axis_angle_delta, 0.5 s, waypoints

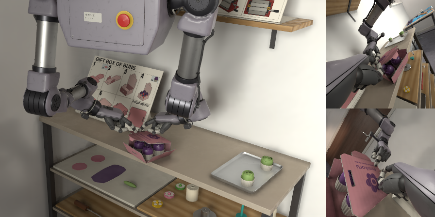R 384 -5 58, -1 42 -91, -2 91 42, 0, tips 32 78 94, 27 111 121, 5 40 64, -11 38 58, -27 36 55. L 319 120 72, 13 -28 -95, -40 86 -31, 0, tips 33 -78 95, 27 -111 121, 5 -40 63, -11 -38 58, -27 -36 55. Base. Camera -1046 -421 764, 90 24 -36, 28 -96 4

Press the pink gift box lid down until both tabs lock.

right position: 0.0 0.0 -0.1; rotation: -0.99 -0.12 -0.05 0.3; thumb: 0.0 0.0 0.0; index: 0.0 -0.4 0.1; middle: 0.0 0.0 0.0; ring: 0.0 0.0 0.0; little: 0.0 0.0 0.0
left position: -0.4 0.3 0.0; rotation: 0.42 -0.30 0.85 0.1; thumb: 0.0 0.0 0.1; index: 0.0 0.1 0.1; middle: 0.0 0.0 0.0; ring: 0.0 0.0 0.0; little: 0.0 0.0 0.0
base: 0.0 0.0 0.0
